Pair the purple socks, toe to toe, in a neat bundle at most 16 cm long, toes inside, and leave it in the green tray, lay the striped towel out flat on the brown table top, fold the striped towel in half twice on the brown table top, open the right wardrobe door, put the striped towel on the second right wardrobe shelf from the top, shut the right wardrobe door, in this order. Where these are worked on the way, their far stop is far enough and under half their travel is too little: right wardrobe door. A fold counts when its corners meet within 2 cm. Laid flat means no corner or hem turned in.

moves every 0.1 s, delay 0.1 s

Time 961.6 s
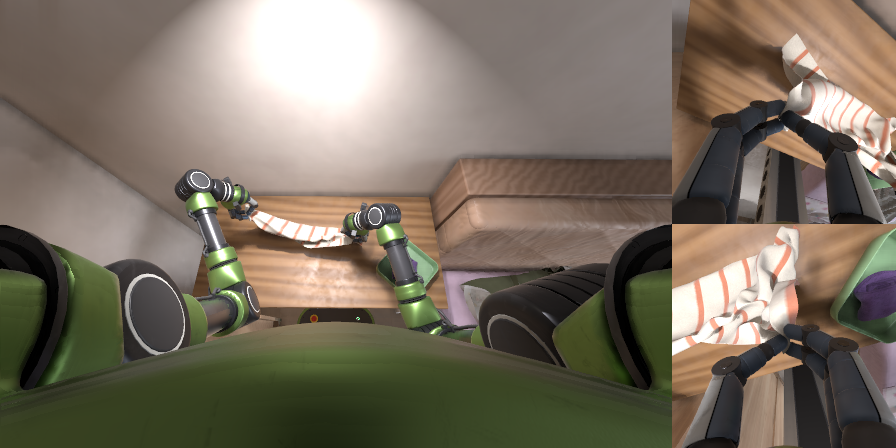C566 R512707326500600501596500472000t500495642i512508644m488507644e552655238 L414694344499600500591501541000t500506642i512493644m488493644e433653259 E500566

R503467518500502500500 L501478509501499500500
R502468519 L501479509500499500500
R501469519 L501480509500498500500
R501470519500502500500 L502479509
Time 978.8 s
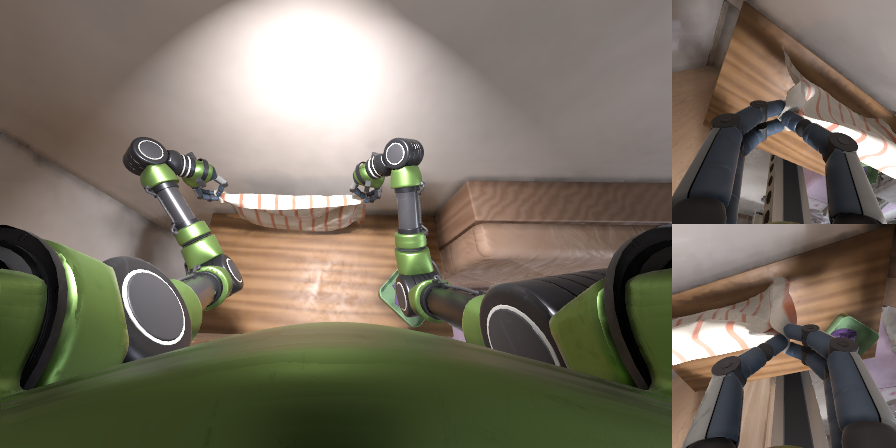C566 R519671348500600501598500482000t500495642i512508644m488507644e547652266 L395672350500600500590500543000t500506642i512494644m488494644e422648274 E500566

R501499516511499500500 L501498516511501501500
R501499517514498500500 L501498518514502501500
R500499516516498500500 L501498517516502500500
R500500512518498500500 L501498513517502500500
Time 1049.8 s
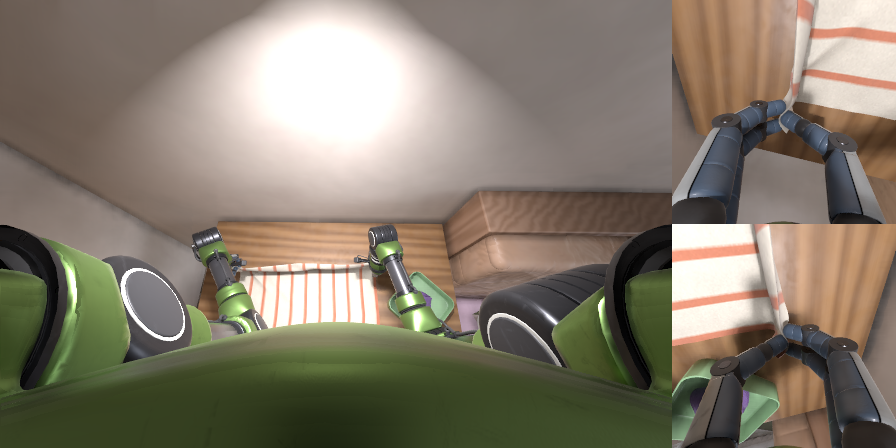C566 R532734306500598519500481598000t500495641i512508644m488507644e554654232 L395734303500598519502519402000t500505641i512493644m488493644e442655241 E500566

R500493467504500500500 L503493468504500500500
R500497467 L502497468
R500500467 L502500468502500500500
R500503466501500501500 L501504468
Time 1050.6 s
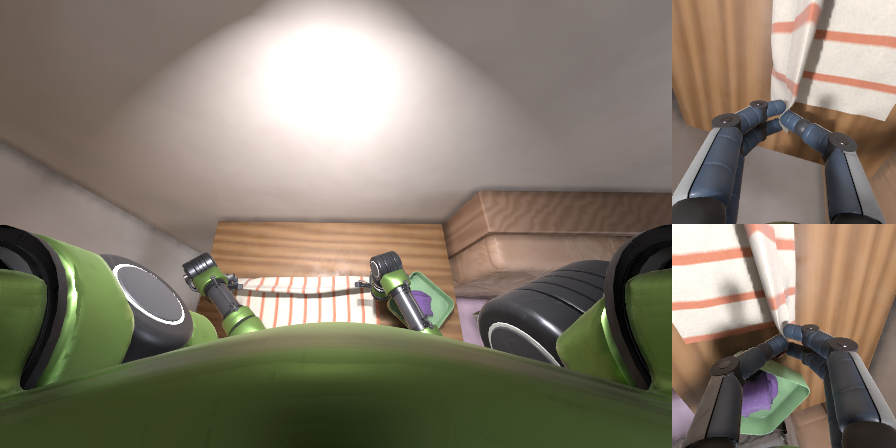C566 R532733286500597524500476597000t500495641i512508644m488507644e563649213 L396733284500597525502525403000t500505641i512493644m488493644e456652229 E500566

R501511471 L501512471500500500500
R501513472 L501514472
R501515474 L502517473
R501517475 L501518475
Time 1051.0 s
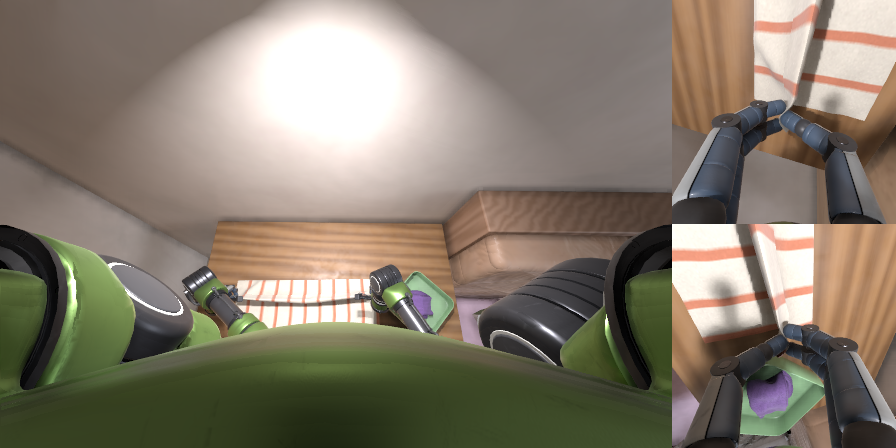C566 R532737277500597525500475597000t500495641i512508644m488507644e569646209 L396737275500597525502525403000t500505641i512493644m488493644e461651229 E500566

R501517477 L501518478
R501516481 L500516482
R501513486 L500513486
R500509492
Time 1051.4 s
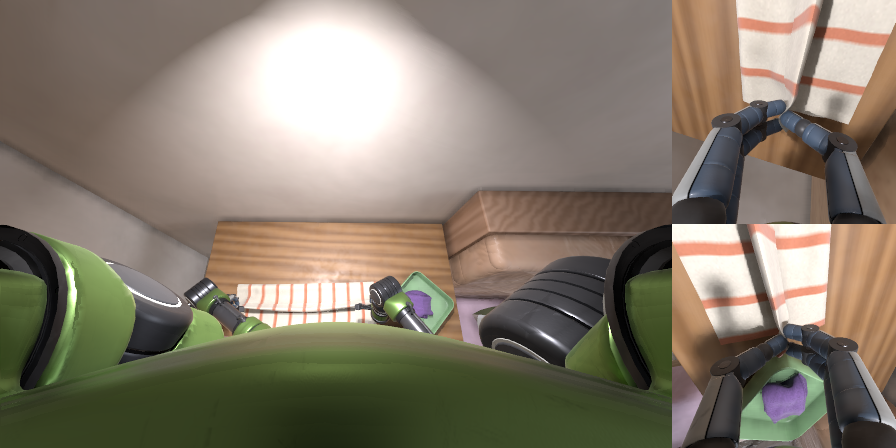C566 R532742269500597525500475597000t500495641i512508644m488507644e574644208 L397742268500597525502525403000t500505641i512493644m488493644e464651230 E500566

hold
hold
L500501499
hold
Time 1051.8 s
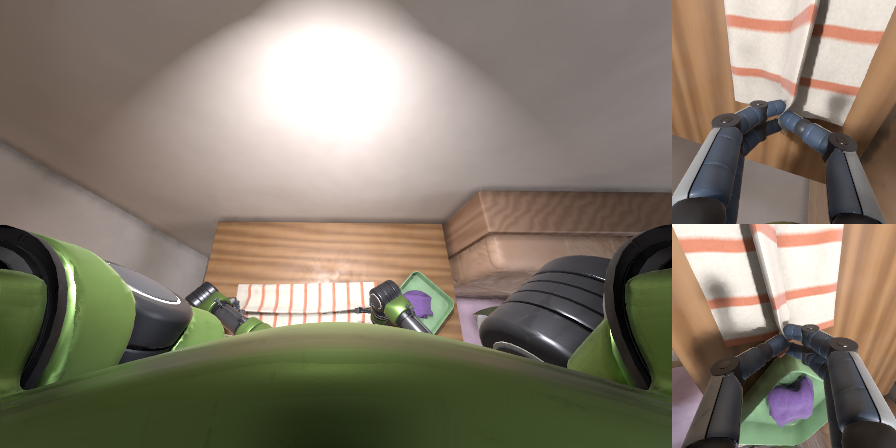C566 R532744267500597525500475597000t500495641i512508644m488507644e575644209 L397744265500597525502525403000t500505641i512493644m488493644e465650231 E500566

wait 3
R499499500
R499499501 L499500501
hold
R499500501
R499500500
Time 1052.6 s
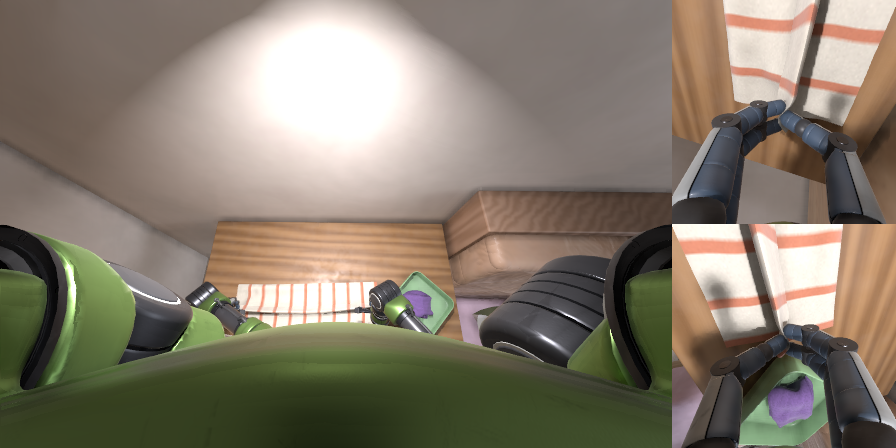C566 R532744268500597525500475597000t500495641i512508644m488507644e575644209 L396744266500597525502525403000t500505641i512493644m488493644e465651231 E500566

hold
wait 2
R501501498 L500501498501500500500
R501503497 L499503496
R501506495 L499505493
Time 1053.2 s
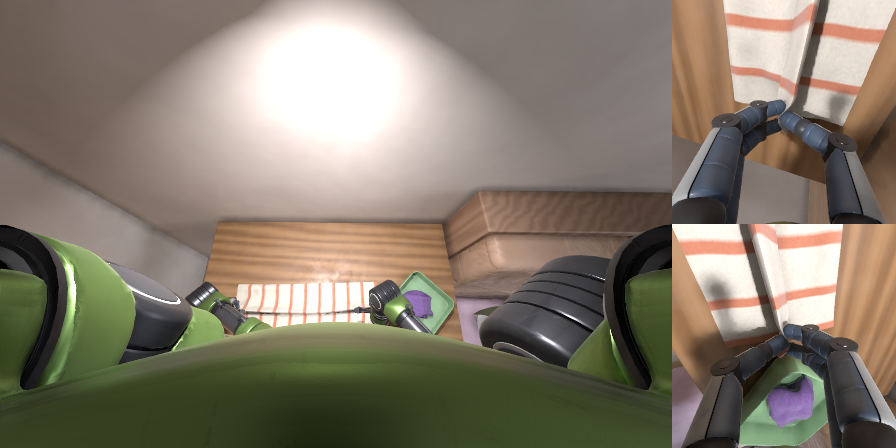C566 R532744267500597525500475597000t500495641i512508644m488507644e575644209 L396745265500597525502525403000t500505641i512493644m488493644e465651231 E500566

R501508493501500500500 L499507491
R500510491 L499509489
R501512489 L499512488501500500500
R500513489500499501500 L499514487500500500500
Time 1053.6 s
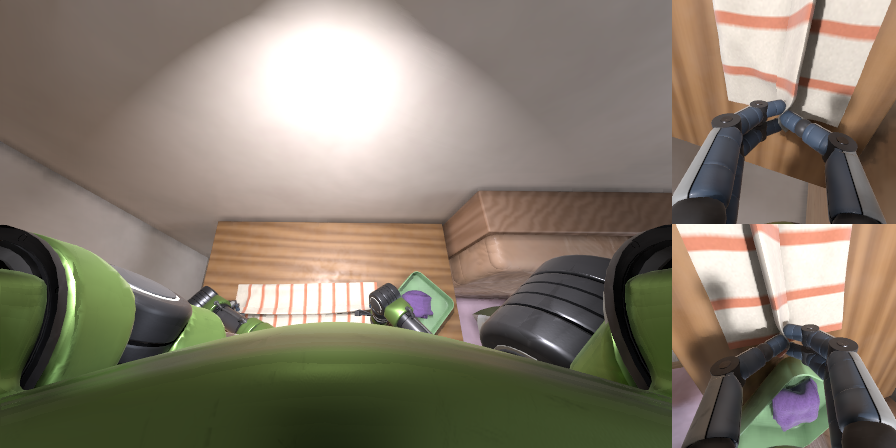C566 R532747265500597526500474597000t500495641i512508644m488507644e577644210 L396747263500597526502526403000t500505641i512493644m488493644e465651232 E500566

R501514489 L499515488
R501514491499499500500 L499515490
R501514493 L499514492499500500500
R501512495 L499511495
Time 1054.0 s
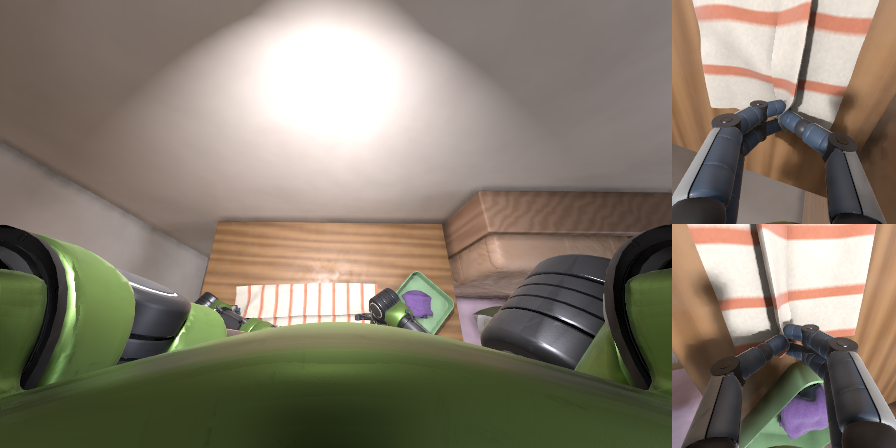C566 R532751262500597525499475597000t500495641i512508644m488507644e579644211 L396752259500597526502526403000t500505641i512493644m488493644e465651235 E500566

R500510496499500500500 L498508497
L499505498499500501500
Rm500487494
hold
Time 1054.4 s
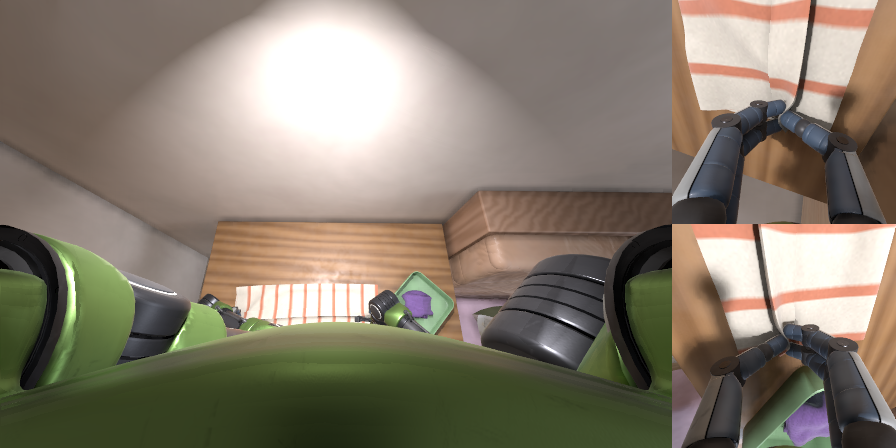C566 R532754261500597525499475597000t500495641i512508644m488507644e579645213 L396754258500597525502525403000t500505641i512493644m488493644e464651236 E500566

L500500500
hold
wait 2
R500496502 L500496502500500499500
R500491504 L500491504
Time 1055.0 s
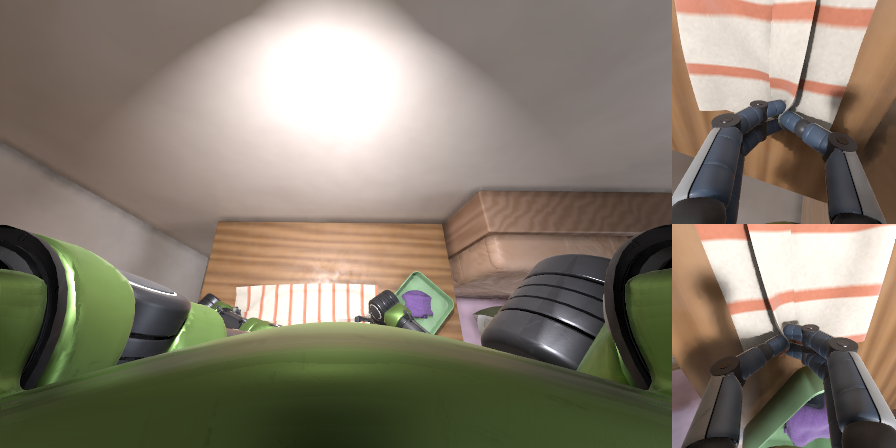C566 R532754261500597524499476597000t500495641i512508644m488507644e579645213 L396754258499597525502525403000t500505641i512493644m488493644e464651236 E500566

R501484507 L500483507
R501478510 L500478509
R500474514 L500473513
R500472517 L499471516
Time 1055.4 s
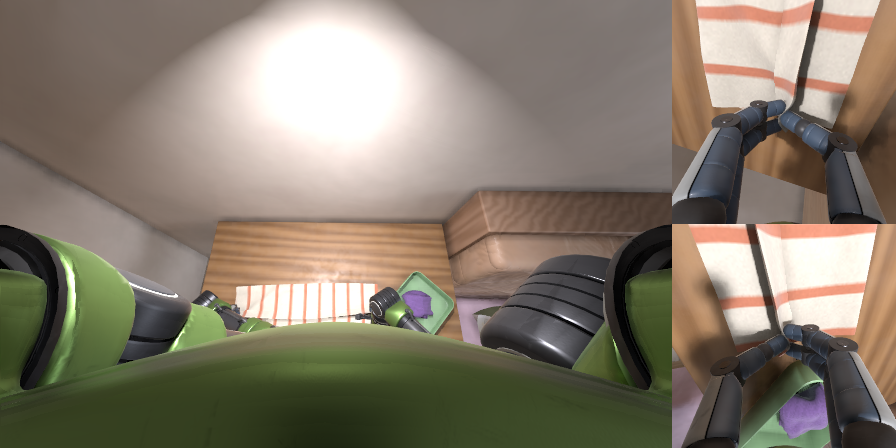C566 R533749263499597524499476597000t500495641i512508644m488507644e578644210 L396749260500597525502525403000t500505641i512493644m488493644e465651234 E500566

R500471520 L499470520
R500471524 L499471524
R499474527501500499500 L498474527501500499500
R499478530 L498477530
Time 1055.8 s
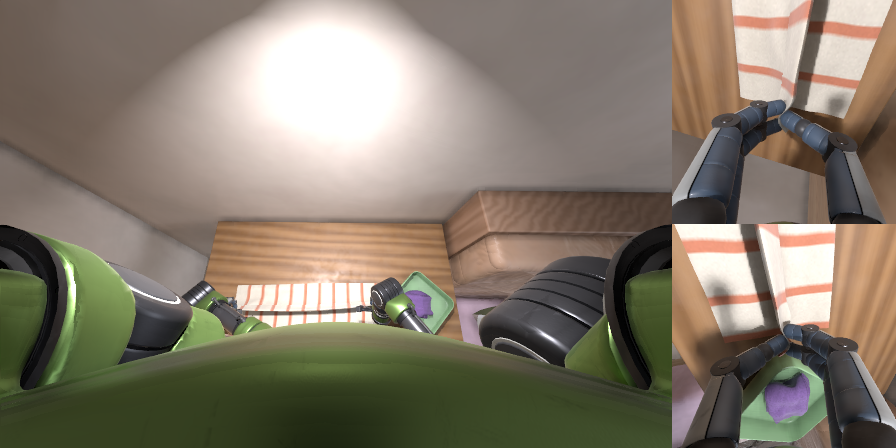C566 R533741270499597524499476597000t500495641i512508644m488507644e574644207 L395740267500597525502525403000t500505641i512493644m488493644e465650231 E500566

R499482531 L498481533
R499485533 L499484535
R500488535 L499488536
R500490537499500500500 L499491536500500500500
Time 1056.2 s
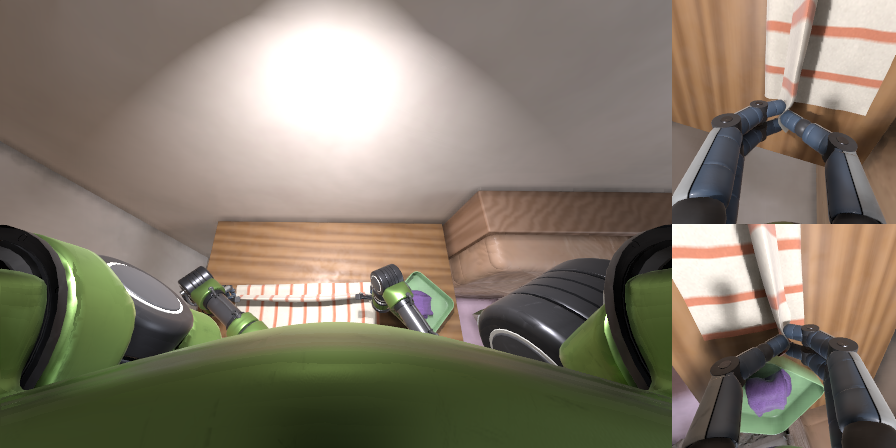C566 R532735279500597525499475597000t500495641i512508644m488507644e568646209 L395734277500597525502525403000t500505641i512493644m488493644e460651230 E500566

R499492538 L499492537
R499495539 L500493537499500500500
R498498538498500500500 L501496537498500500500
R499500537497500500500 L501500537497500500500
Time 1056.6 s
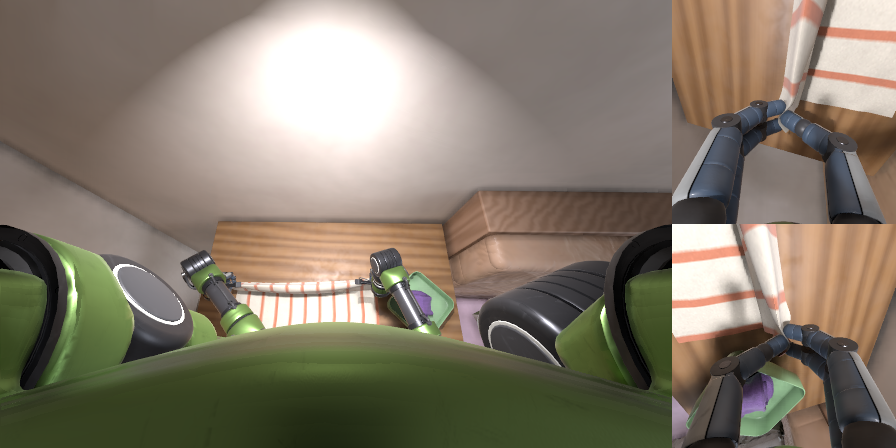C566 R532733291500597524499476597000t500495641i512508644m488507644e561650216 L395732288500597524502524403000t500505641i512493644m488493644e453653231 E500566

R499504537496500500500 L501504537497500500500
R499506537496500499500 L501507536496500499500
R499509536496500499500 L501510535496500499500
R499511536496500500500 L501512535496500499500
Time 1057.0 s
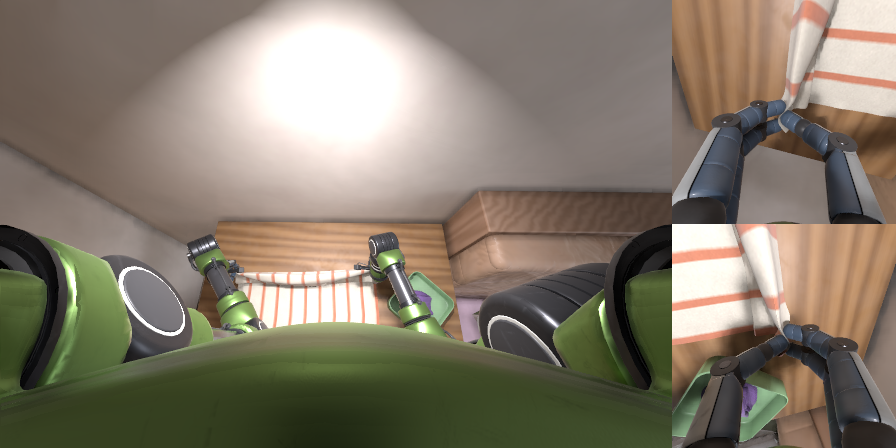C566 R532734303500598520499480598000t500495641i512508644m488507644e556653227 L395733299500598520502520402000t500505641i512493644m488493644e445654237 E500566

R499514534495500500500 L501514534496501500500
R499516533495501500500 L501516533495501500500
R500518531494500500500 L501517532494500500500
R501521531494500500500 L500519532494500500500
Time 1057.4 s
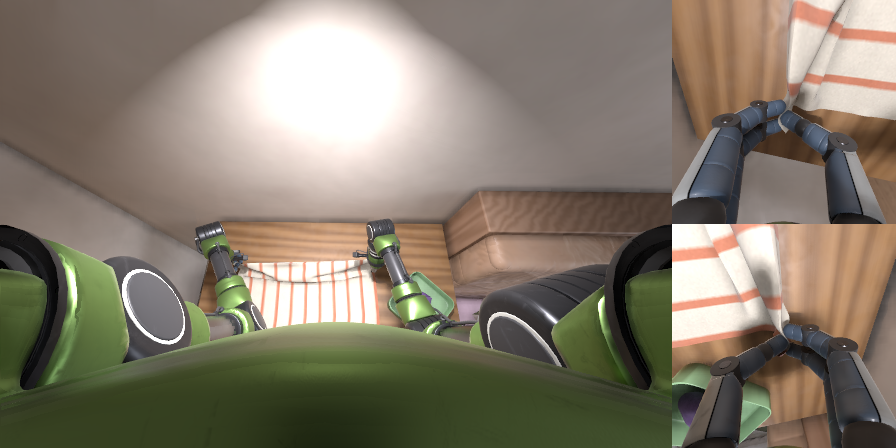C566 R531739313500599515499485599000t500495641i512508644m488507644e551655241 L395738310500599515502515401000t500505641i512494644m488493644e438655247 E500566

R501523529493500500500 L499521531493500500500
R500524527493500500500 L499524528493500500500
R500524522493500500500 L499525522493500500500
R500524518494500500500 L500525516494500500500
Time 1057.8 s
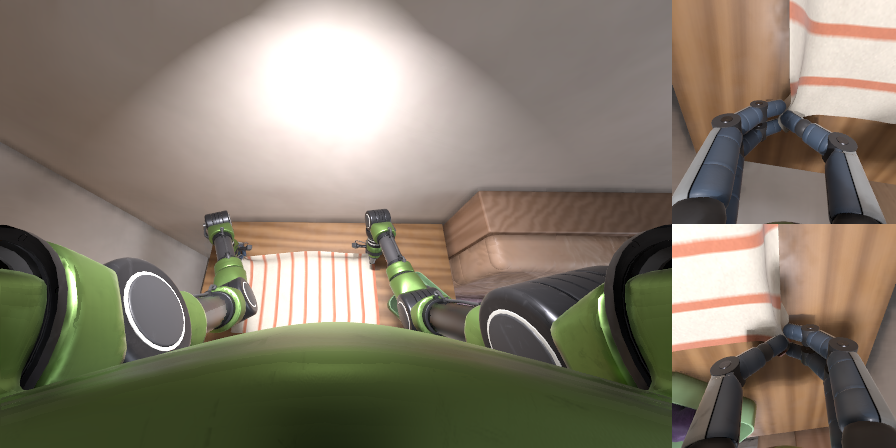C566 R531746322500600507499493600000t500495641i512508644m488507644e548654256 L395745319500600507502507400000t500505641i512494644m488493644e431653261 E500566

R500521511495500500500 L500522510496500500500
R501517506 L500517506497500500500
R501511502 L500511502
hold
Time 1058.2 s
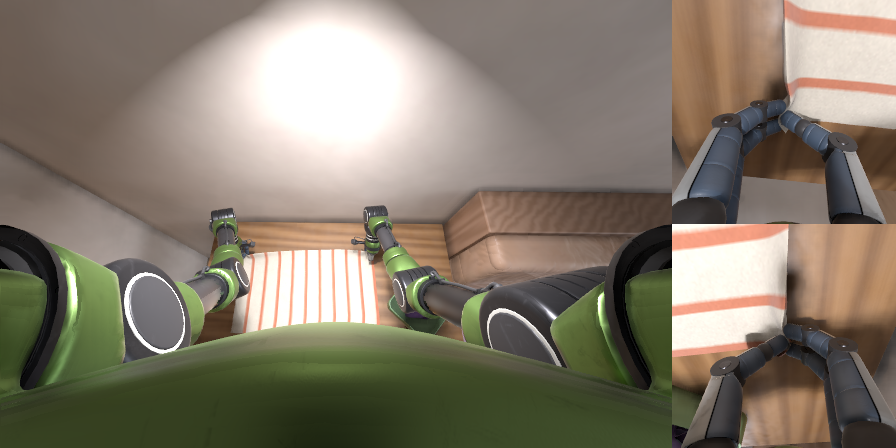C566 R531753325500600502499498600000t500495641i512508644m488507644e546651269 L395752322500600502502502400000t500505641i512494644m488493644e426649272 E500566

hold
hold
hold
hold
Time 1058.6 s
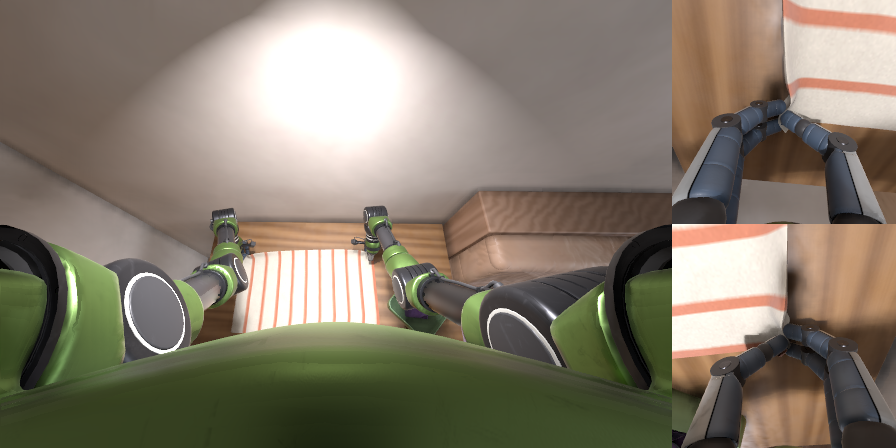C566 R531754326500600502499498600000t500495641i512508644m488507644e545651271 L395753323500600502502502400000t500505641i512494644m488493644e425648275 E500566

Rt500511495i500488495m500489495 Lt500488494i500511495m500511495
Rt500502499i500496498m500496498 Lt500497499i500504498m500504498
Rt500492504i500504502m500505502 Lt500507503i500495501m500495501
Rt500489505i500507502m500508502 Lt500511504i500492502m500492502
Rt500488505i500508502m500509502 Lt500513504i500491502m500492502
Rt500493502i500505501m500506501 Lt500508503i500494502
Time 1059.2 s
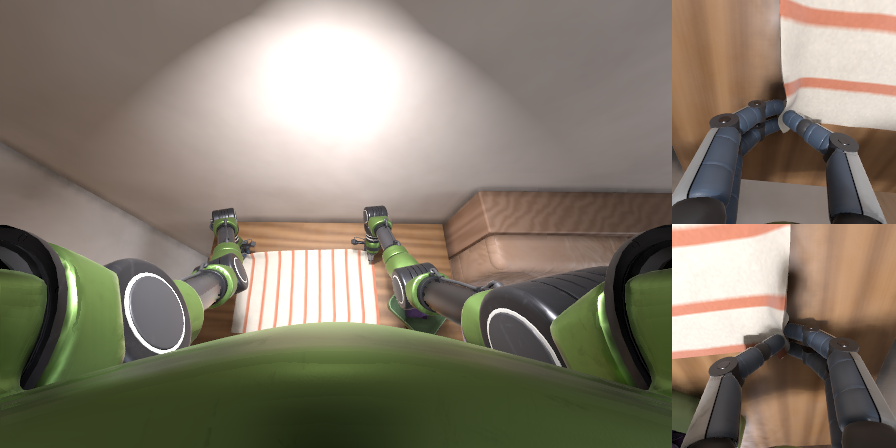C566 R531754326500600502499498600003t500490644i512510646m488510646e545651271 L395753323500600502502502400002t500510643i512490645m488490645e425648275 E500566

Rt500498500m500502500 Lt500503501i500498501m500498501
hold
Rt500494500i500507500m500507500 Lt500506500i500493500m500493500
Rt500493500m500507500 L501499499
hold
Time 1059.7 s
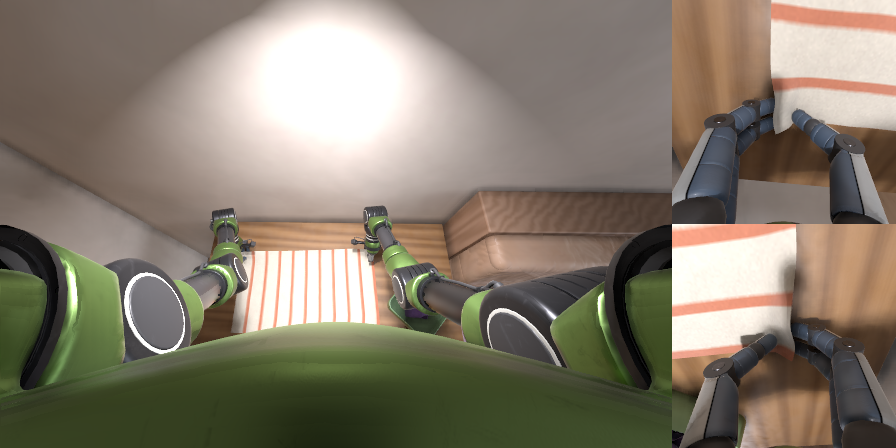C566 R531754326500600502499498600016t500483645i512516647m488516646e545651271 L395753323500600502502502400017t500518646i512484647m488484647e425648275 E500566

hold
Lm500499500
hold
Rt500494500i500506500m500506500 Lt500506500i500494500m500494500
hold
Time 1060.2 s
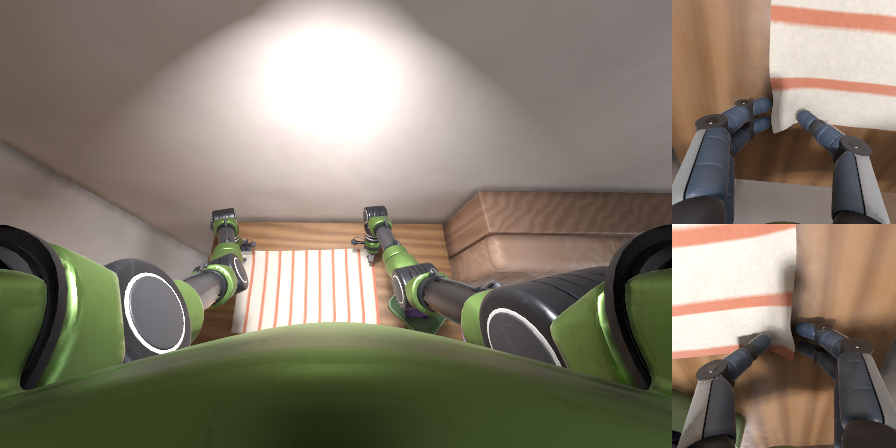C566 R531754326500600502499498600028t500477645i512522647m488522646e545651271 L395753323500600502502502400028t500523646i512478647m488478647e425648275 E500566

hold
hold
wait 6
R501499498 L501498499
L501498498
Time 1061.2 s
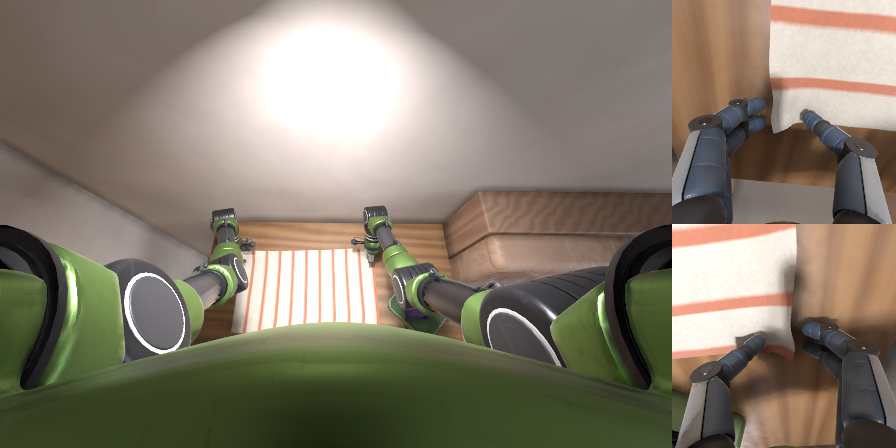C566 R531754326500600502499498600039t500471645i512528647m488528646e545651271 L395753323500600502502502400040t500529646i512472647m488472647e425648275 E500566

hold
hold
hold
hold
R501495499t500499500i500501500m500501500 L501494499
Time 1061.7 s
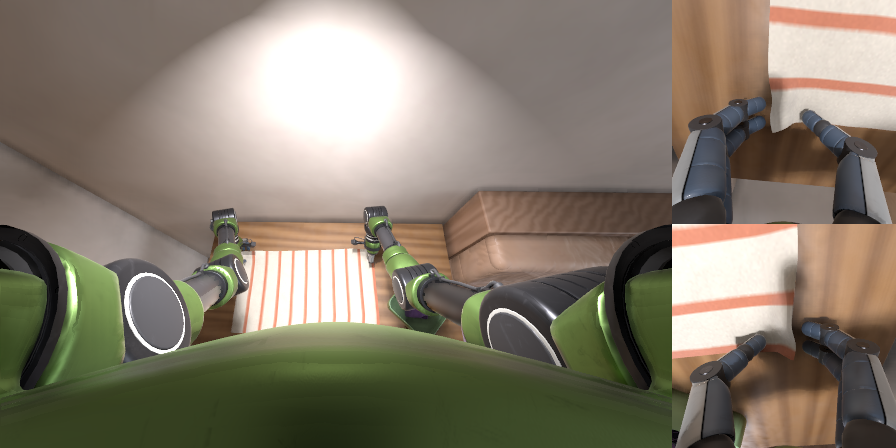C566 R531754326500600502499498600039t500471645i512528647m488528646e545651271 L395753322500600502502502400040t500529646i512472647m488472647e425648275 E500566

R500489499t500498500i500502500m500502500 L501488499t500502500i500499500m500498500
R500482499 L501480498
R500477498i500502500 L501476496i500498500
R501478495 L500478493501500500500
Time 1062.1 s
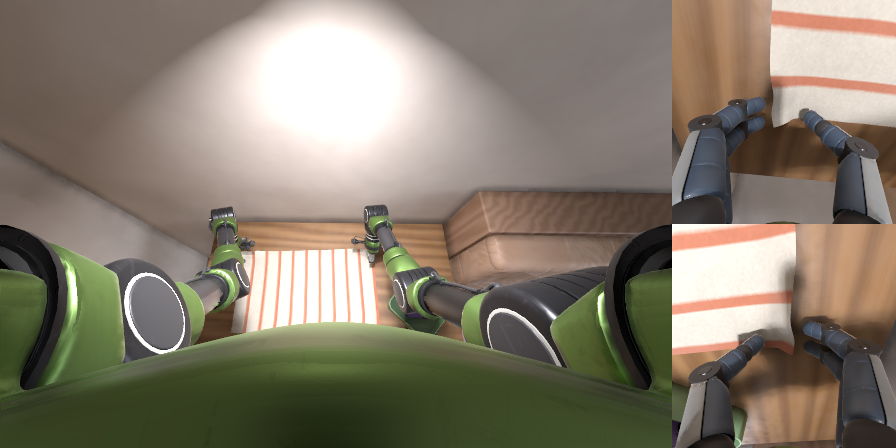C566 R531750325500600502499498600043t500469645i512529647m488529646e546651269 L395749322500600502502502400042t500531646i512471647m488471647e426649272 E500566

R501482490 L500483490
R502487481501500500500 L500488482502500500500
R503491474502500500500 L501491474502500500500
R504494466503499501500 L502493466503500500500
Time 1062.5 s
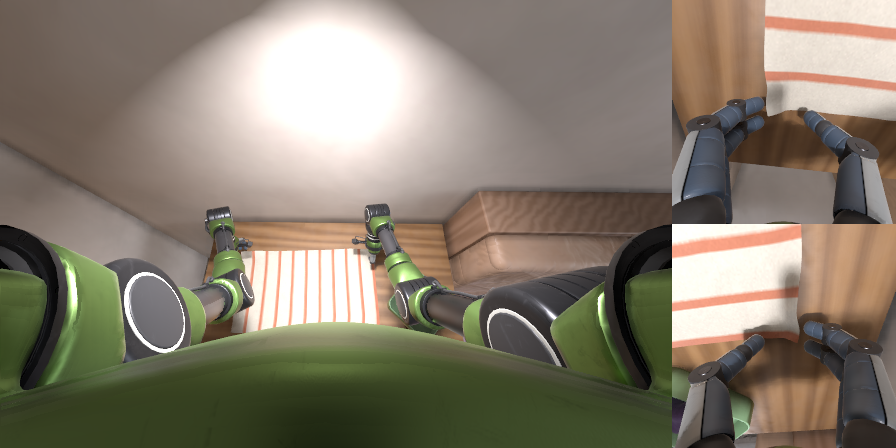C566 R532745322500600502499498600043t500469645i512530647m488530646e547653263 L395744319500600503502503400044t500531646i512470647m488470647e429651266 E500566

R504496461503499501500 L503495461503500501500
R502498460 L503497459
R501499461 L503499460
R499502461 L502502461
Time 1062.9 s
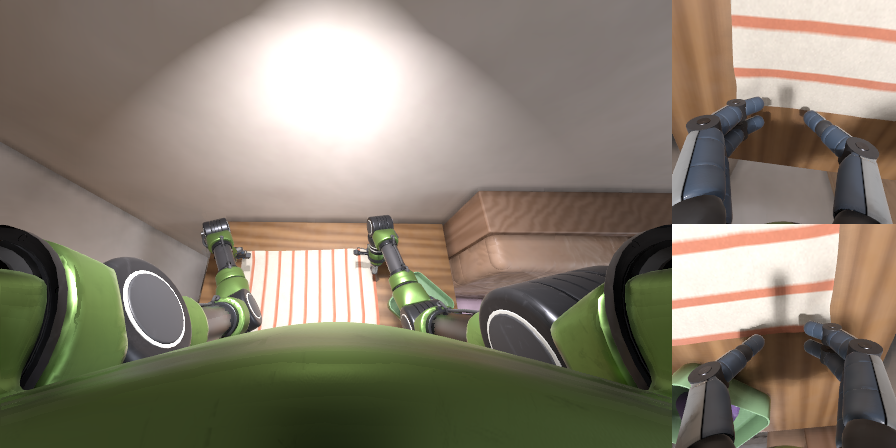C566 R532744311499600505498495600043t500469645i512530647m488530646e549655249 L395743308500600506502506400044t500531646i512470647m488470647e434654254 E500566

R499505462498500500500 L501506462498500500500
R499509464497500500500 L500511464497500500500
R500511467497500500500 L499514467496500500500
R500514474497500500500 L500516475
